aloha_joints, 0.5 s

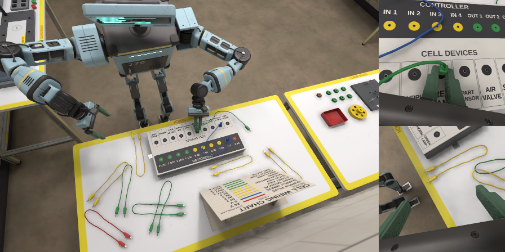R joints -10 117 43 114 126 -59 -37, 473 -272 214, 15 45 -88, 95 -31 0, 110. L joints 108 52 -91 123 -137 65 -114, 545 177 79, 62 -17 -77, -27 -96 0, 12. Torso joints 383. Base. Camera 988 -89 1056, -42 20 -88, 32 95 7
[1.879, 0.902, -1.593, 2.148, -2.395, 1.143, -1.990, 0.11, -0.181, 2.037, 0.744, 1.989, 2.192, -1.028, -0.649, 1.00, 0.383, 0.000, 0.000, 0.000]

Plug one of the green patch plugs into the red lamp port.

[1.846, 0.894, -1.606, 2.128, -2.437, 1.125, -1.980, 0.00, -0.184, 2.040, 0.745, 1.985, 2.194, -1.027, -0.650, 1.00, 0.383, 0.000, 0.000, 0.000]
